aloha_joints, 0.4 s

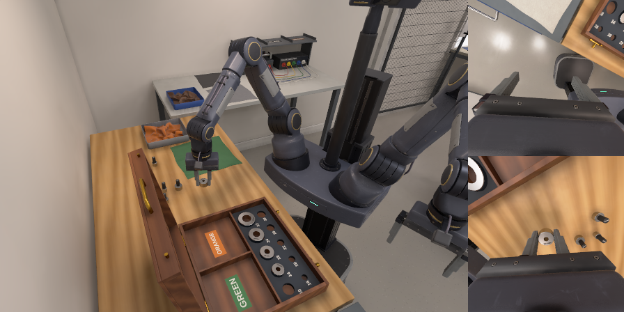R joints -2 27 -4 100 -22 55 -38, 467 -246 96, 0 0 -100, 76 -65 0, 30. L joints 20 -1 0 101 -20 74 -16, 346 396 224, 0 0 -100, 0 -100 0, 110. Torso joints 485. Base. Camera 917 352 772, -57 -56 -60, -71 70 2
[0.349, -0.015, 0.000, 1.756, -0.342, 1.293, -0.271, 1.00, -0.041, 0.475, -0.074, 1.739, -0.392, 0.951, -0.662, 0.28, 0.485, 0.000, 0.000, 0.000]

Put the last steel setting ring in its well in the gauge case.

[0.349, -0.015, 0.000, 1.756, -0.341, 1.293, -0.272, 1.00, -0.214, 0.579, -0.040, 1.690, -0.394, 0.968, -0.451, 0.19, 0.485, 0.000, 0.000, 0.000]
